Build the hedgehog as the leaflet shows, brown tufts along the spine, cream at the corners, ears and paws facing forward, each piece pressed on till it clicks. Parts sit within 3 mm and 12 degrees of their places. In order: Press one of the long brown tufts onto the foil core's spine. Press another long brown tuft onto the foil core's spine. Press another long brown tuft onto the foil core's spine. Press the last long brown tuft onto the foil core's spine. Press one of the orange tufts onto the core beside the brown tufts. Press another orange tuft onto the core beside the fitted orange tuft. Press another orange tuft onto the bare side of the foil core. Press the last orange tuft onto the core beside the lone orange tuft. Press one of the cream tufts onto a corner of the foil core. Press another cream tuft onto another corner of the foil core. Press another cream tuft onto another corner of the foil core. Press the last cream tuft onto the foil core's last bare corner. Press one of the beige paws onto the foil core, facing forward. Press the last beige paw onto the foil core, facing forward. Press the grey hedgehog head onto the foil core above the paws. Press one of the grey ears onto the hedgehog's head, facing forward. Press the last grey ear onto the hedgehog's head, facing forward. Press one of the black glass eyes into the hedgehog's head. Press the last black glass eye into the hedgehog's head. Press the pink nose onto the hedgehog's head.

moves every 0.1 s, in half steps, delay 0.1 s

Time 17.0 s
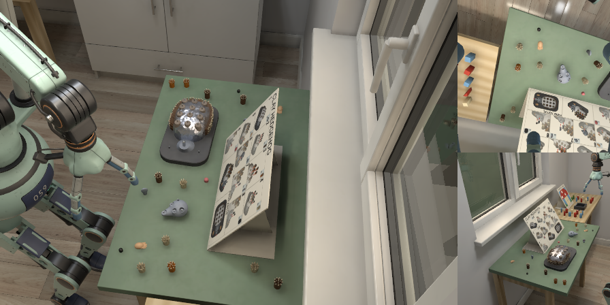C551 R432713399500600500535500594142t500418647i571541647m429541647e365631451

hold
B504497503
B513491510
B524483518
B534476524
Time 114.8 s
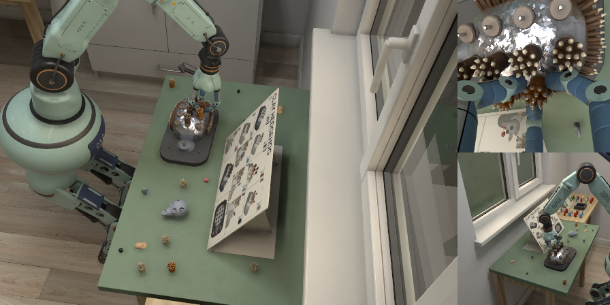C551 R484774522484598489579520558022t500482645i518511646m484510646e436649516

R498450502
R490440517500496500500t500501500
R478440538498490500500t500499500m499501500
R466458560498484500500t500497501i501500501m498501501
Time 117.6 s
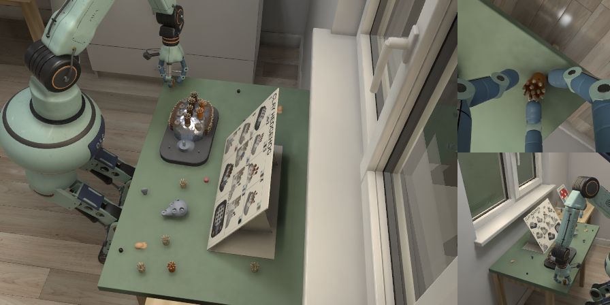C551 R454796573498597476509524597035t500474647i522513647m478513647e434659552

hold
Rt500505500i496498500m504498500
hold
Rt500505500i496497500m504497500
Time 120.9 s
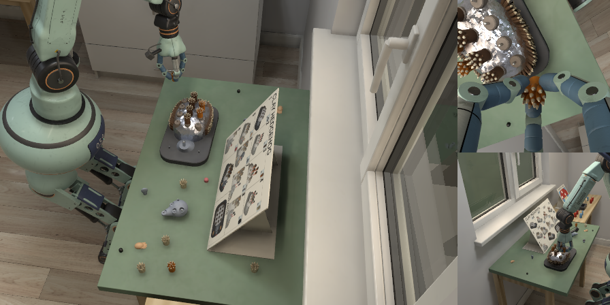C551 R462759537507598483463518591013t500487645i514507646m487507646e408633514

R516514414500480500500
R516528420500484500500i476488485
R511540451500490500500
R506548481
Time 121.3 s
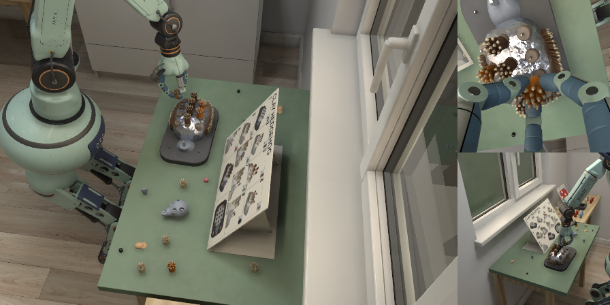C551 R466763519509599485450517585013t500487645i514507646m487507646e410634511

R504540496498500498500
R500524500
R498510500
R500502500
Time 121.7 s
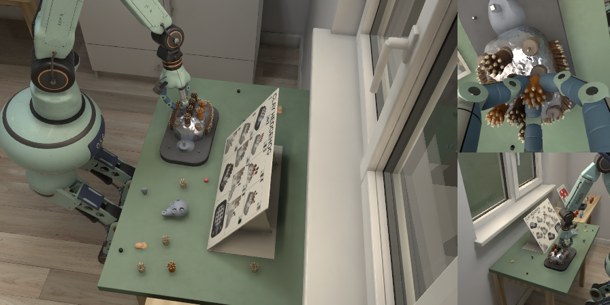C551 R466770518509598485450518585013t500487645i514507646m487507646e415636512

hold
hold
hold
R502500498502500502500
R502502496504500504500
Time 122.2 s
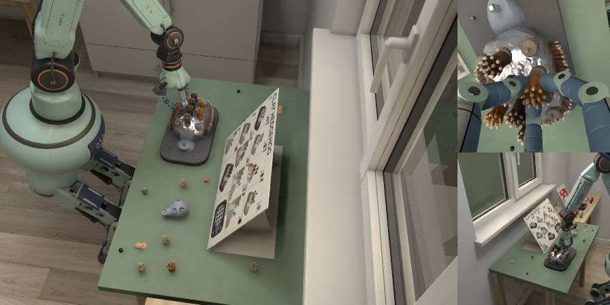C551 R466770518509599485450517585013t500487645i514507646m487507646e415636512

R502504496504500504500
R502504498
R500504498
R500506498
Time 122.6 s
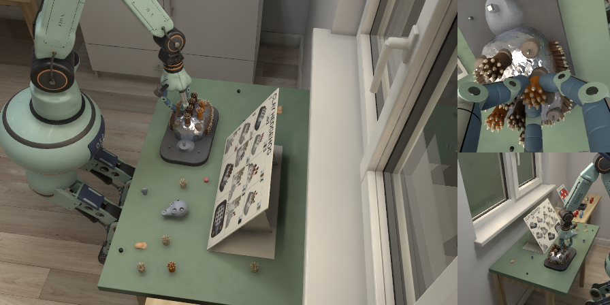C551 R467771517507599487449515585013t500487645i514507646m487507646e416636512

R500506500i476489484m523489484
R500506500
R500508500
R500508500
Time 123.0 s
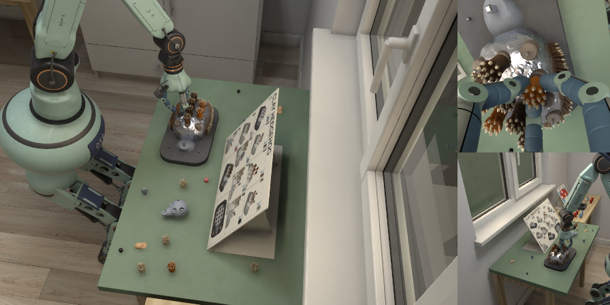C551 R466773517507599487449515585013t500487645i514507646m487507646e417637512

R500506502
R500506502
R502506500
R502506500
